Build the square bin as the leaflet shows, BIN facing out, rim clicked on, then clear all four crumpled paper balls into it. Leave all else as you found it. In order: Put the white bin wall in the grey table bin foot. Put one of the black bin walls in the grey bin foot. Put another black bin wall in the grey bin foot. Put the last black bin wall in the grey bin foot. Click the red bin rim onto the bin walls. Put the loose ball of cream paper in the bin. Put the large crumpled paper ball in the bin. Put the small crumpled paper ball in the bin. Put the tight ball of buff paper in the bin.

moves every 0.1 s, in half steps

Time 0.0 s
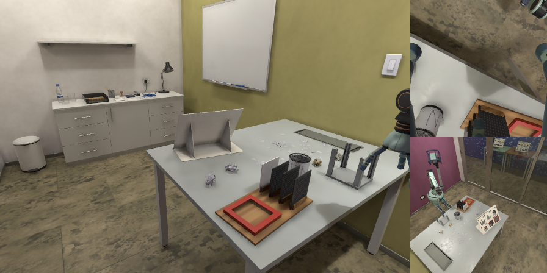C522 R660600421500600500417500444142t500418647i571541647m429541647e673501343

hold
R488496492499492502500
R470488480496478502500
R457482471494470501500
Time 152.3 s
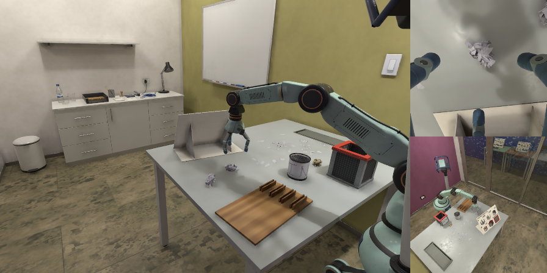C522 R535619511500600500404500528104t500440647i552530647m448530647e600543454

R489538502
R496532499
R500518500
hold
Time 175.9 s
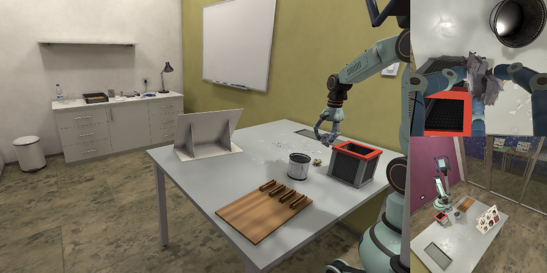C522 R643597494499600501485499599042t500473645i526515646m474514646e649497415

R600498504
R600498504
R600500504
R595502505
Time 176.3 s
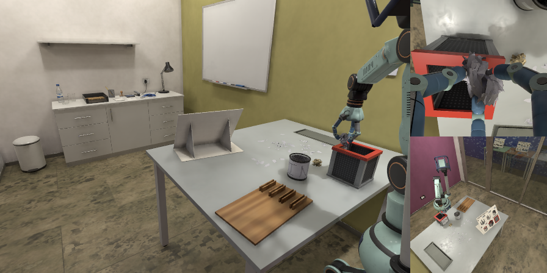C522 R665597494499600501485499599042t500473645i526515646m474514646e650497417

R576514505
R556526506
R534534506
R518536505
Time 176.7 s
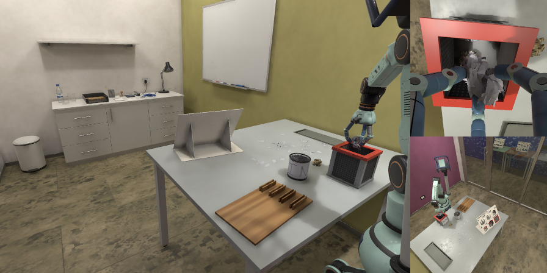C522 R678602495500600500485499599042t500473645i526515646m474514646e652498422

R508530503
R502524501
R500514500
hold
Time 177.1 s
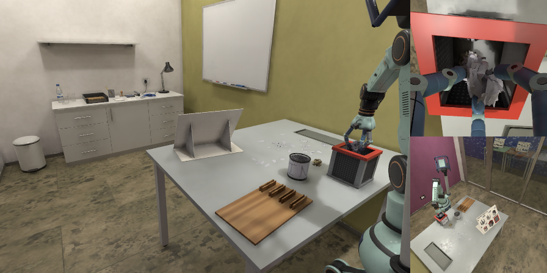C522 R679607495500600500485500599042t500473645i526515646m474514646e653499425

R500500500
hold
hold
Rt500497501i500501500m500501500
Rt500490501i506504500m494504500
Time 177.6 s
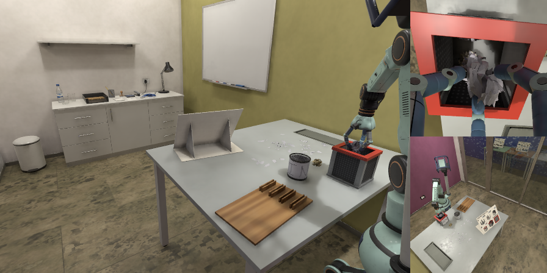C522 R679607495500600501485499599044t500472646i527515646m473515646e653499425

Rt500485501i510506501m490506501
Rt500487500m490506500
Ri506504500
Ri503502500m497502500
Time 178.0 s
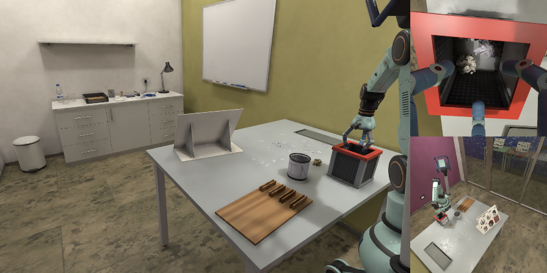C522 R679607495500600501485499599068t500458646i536521647m463521646e653499425

hold
hold
hold
R500488500t500492500i507504500m493504500
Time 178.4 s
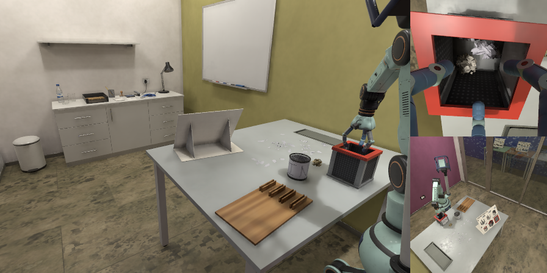C522 R679607495500600501485500599070t500457646i537521647m463521647e653499425

R499476502
R494472508500502500500
R487474516500506500500
R475480534500514500500
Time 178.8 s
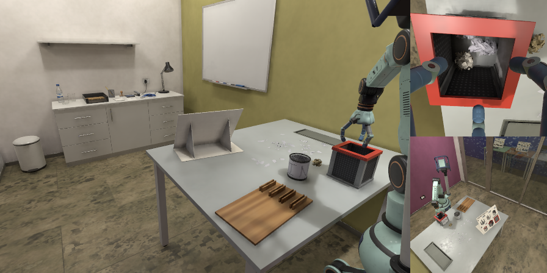C522 R677601498500600501489499599085t500449646i543525647m456525647e653499424

R463490548500524500500
R454498558500530500500
R447500565499532502500
R445502569499532502500
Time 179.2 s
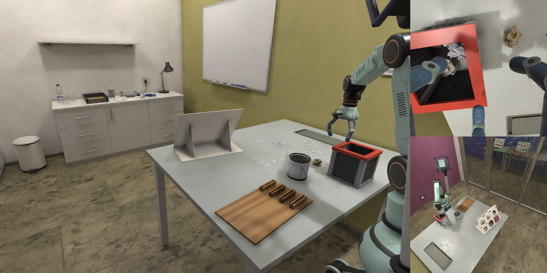C522 R666600511501600499512501599085t500449646i544525647m456525647e653501432

R446504570502532501500
R447504568502534501500
R452508562502532501500
R466530544502522501500
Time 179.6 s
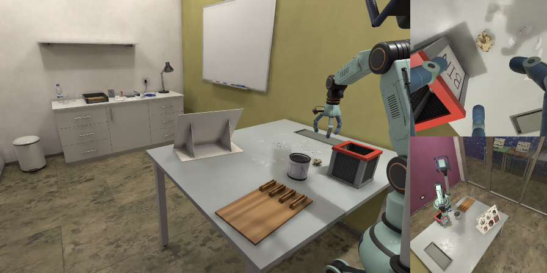C522 R656602526501600499535500594085t500449646i544525647m456525647e651507444

R482554524502510501500
R493572510502504501500
R498578503
R500568500
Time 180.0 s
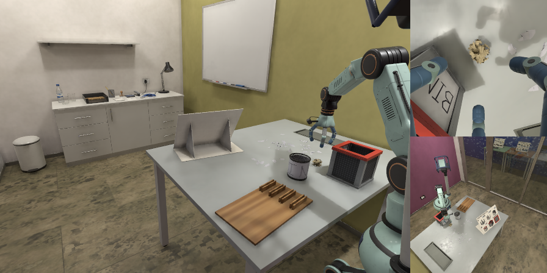C522 R654617528500600500538500592085t500449646i544525647m456525647e650512451

R501556498
R501542498
R500528500
R500514500
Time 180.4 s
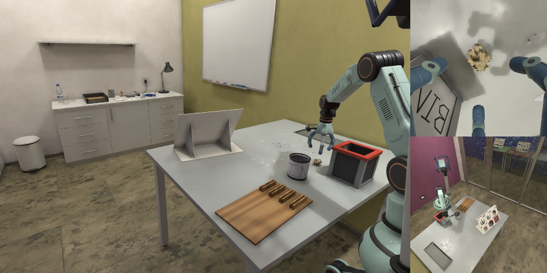C522 R654626528500600500538500592085t500449646i544525647m456525647e650515455

hold
hold
R500508500t500501500i499500500m501500500
R500518500t500504500i495497500m505497500
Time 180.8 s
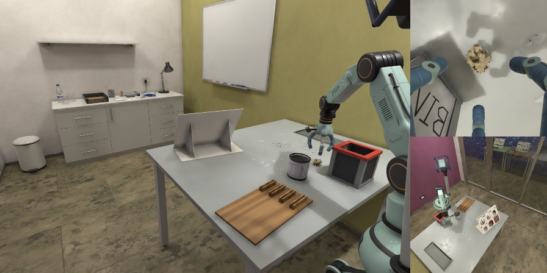C522 R654627528500600500538500592084t500450646i543525647m456525647e650515455

R500526500i497498500m503498500
R500534500t500504500i495497500m505497500
R499546502t500501500i501500500m500501500
R498554503i501501500m499500500
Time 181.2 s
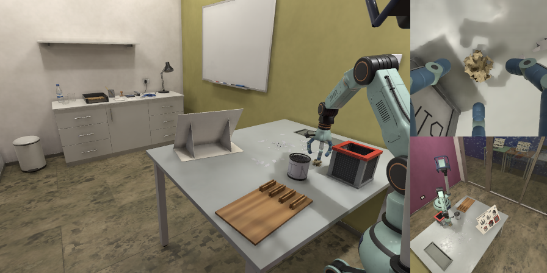C522 R654636528500600500538500592076t500454646i540523647m460523647e650518459

R499552502
R498544499m499500500
R498532499
R498520499
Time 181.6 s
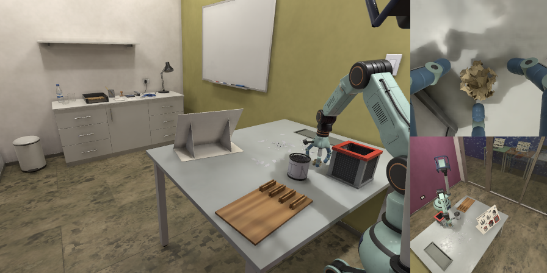C522 R654645528500600500538500592078t500453646i541524647m459523647e650523464

R500510500
R500504500
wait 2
Rt500505500i496497500m505498500
hold
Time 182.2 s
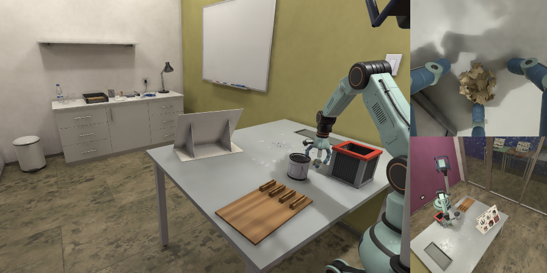C522 R654645528500600500538500592077t500454646i540523647m460523647e650524464

Rt500505500i496497500
Rt500505500i496498500m504497500
Rt500505500i496498500m504497500
Rt500504500i495498500m504497500
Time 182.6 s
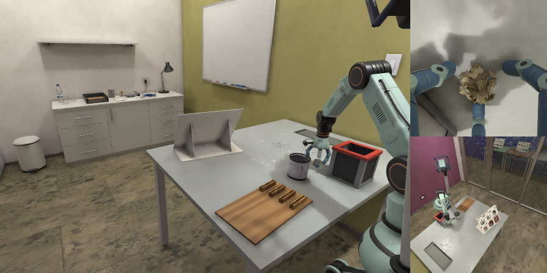C522 R654645528500600500538500592064t500461646i535520647m465520647e650524464

Rt500504500i496498500m505498500
Rt500504500i496497500m505498500
Rt500504500i496497500m505497500
Rt500504500i496497500m504497500
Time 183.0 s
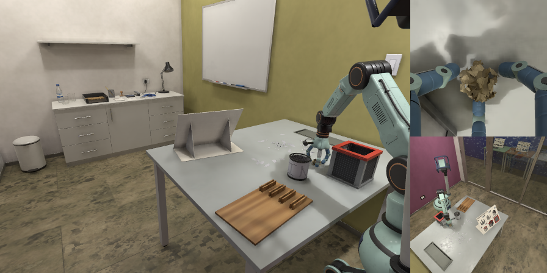C522 R654645528500600500538500592053t500466646i531517647m471517647e650524464

Rt500504500i495498500m504497500
Rt500499500i499500500m501500500
Rt500503499i495498498m505497498
hold
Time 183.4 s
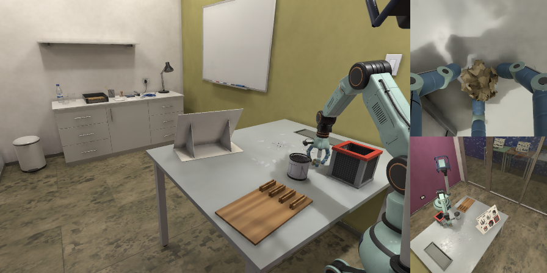C522 R654645528500600500538500592050t500467646i529517647m472516647e650523464

hold
R500492500i496498499
R501480498
R501470498
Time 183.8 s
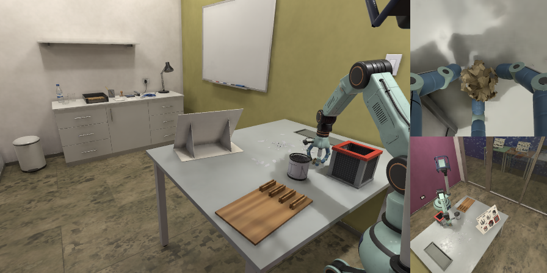C522 R654643528500600500538500592048t500468646i528516646m473515646e650522463

R498462499
R498452499
R500442500
R502430501
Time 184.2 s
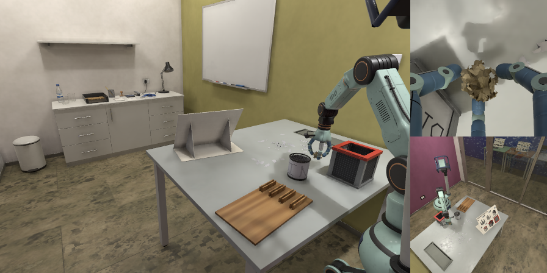C522 R653633528500600500538499592048t500468646i528516646m473515646e650518458

R502422501
R503414499
R501412498
R499410497
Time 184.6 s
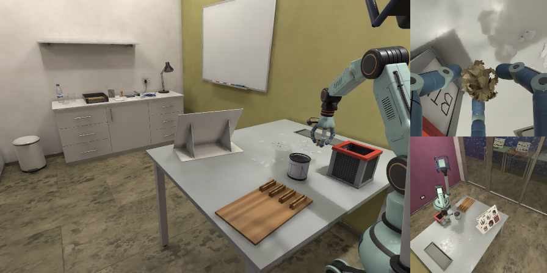C522 R654614528500600501538499592047t500468646i528516646m473515646e650511450

R503418492
R517438478
R531460461t500503499i497497499m503500499
R547480445
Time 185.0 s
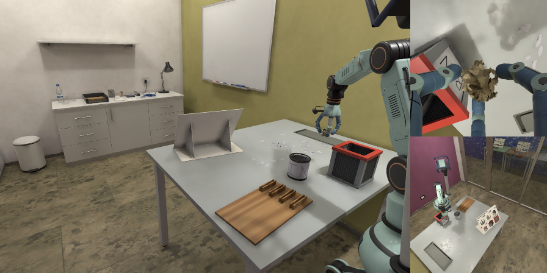C522 R657600522500600501538499592047t500468646i528516646m474515646e651506441

R556492434
R560498427t500502500i496498499m503499500
R558498428
R554500433
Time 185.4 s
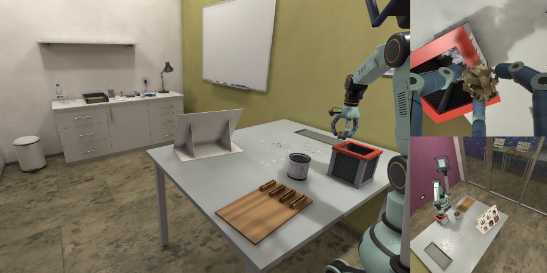C522 R670599507500600501538499592046t500469646i528515646m474515646e653500429

R547504440
R537512455
R526520469
R515526481
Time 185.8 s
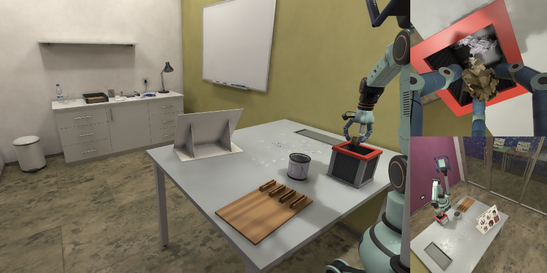C522 R679602497500600500538500592046t500469646i528515646m474515646e653499424

R508528491
R505526496
R503520499
R500512500i496499499m502498499
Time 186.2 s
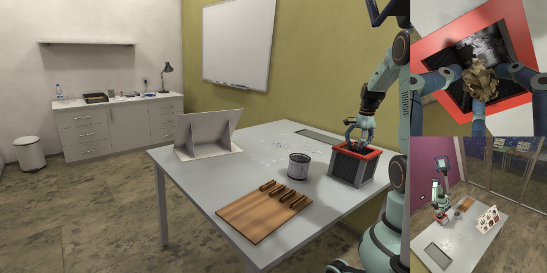C522 R680607495500600500538500592046t500469646i528515646m474515646e653499426

hold
hold
hold
Rt500501500i498499500m501499500
R500498500t500499500i501500500m501500500
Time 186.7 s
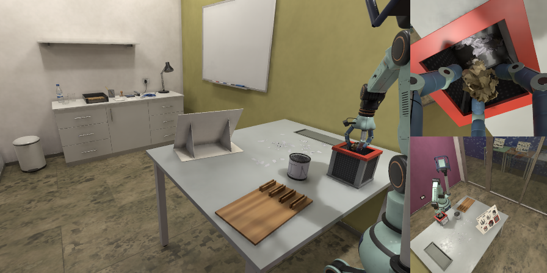C522 R680607495500600500538500592046t500469646i527516646m474515646e653499426

Rt500498500i502501500m498501500
Rt500496500i504502500m496502500
Rt500491500i508505500m490506500
Ri507504500
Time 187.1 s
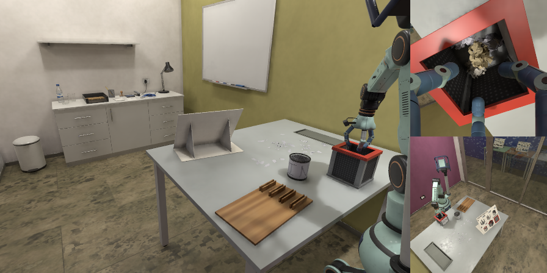C522 R680607495500600500538500592059t500462646i533519646m468518646e653499426

Rt500494500m494504500
hold
hold
hold
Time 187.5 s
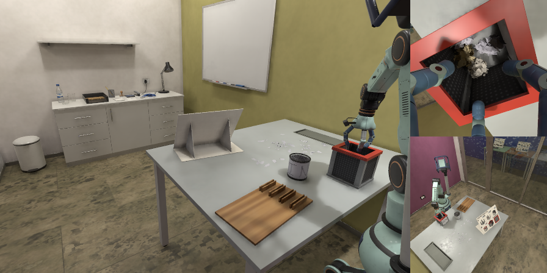C522 R680607495500600500538500592067t500458646i536520646m464521646e653499426

hold
hold
R500488500t500488500i511506500m490506500
R498476499t500476500i521512500m479512500
R499466502t500467500i529517500m471517500
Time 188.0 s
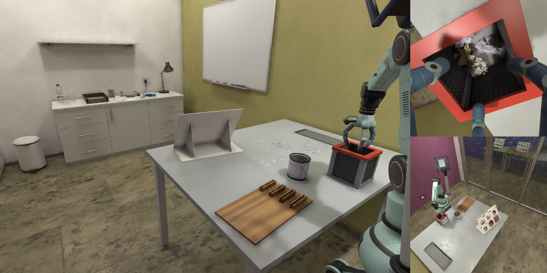C522 R680605495500600500538500592088t500447647i545526647m455526647e653499424

R501456503t500470500i525515500m474515500
R503444507t500483499i516510499
R506438509t500493499m493504499
R511436509
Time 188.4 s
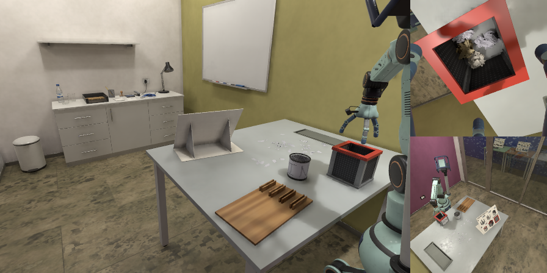C522 R680593497500600500538500592142t500419647i570541646m429541647e652498421

R512438511
R513444513
R511454512
R511464509
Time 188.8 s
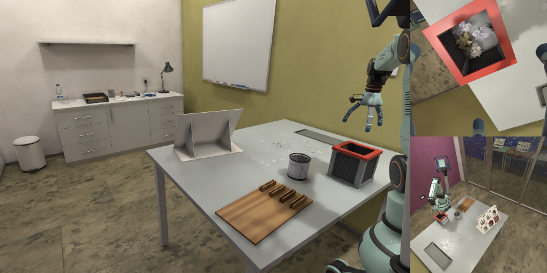C522 R683580499500600500538500592142t500418646i571541646m429541646e652498420

R507476507
R503488502
hold
R500500500
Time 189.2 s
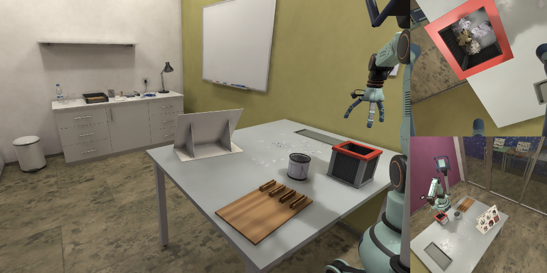C522 R684577500500600500538500592142t500418646i571541646m429541646e652498420

hold
hold
hold
hold
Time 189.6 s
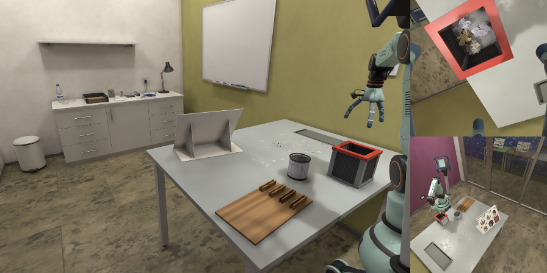C522 R684577500500600500538500592142t500418646i571541646m429541646e652498420

hold
hold
hold
hold
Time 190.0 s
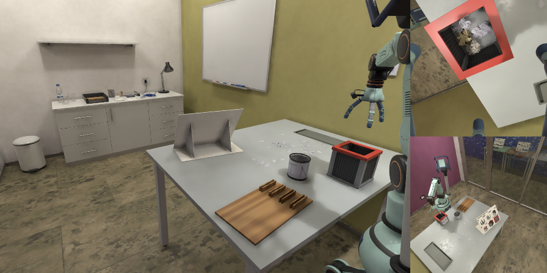C522 R684577500500600500538500592142t500418646i571541646m429541646e652498420

done
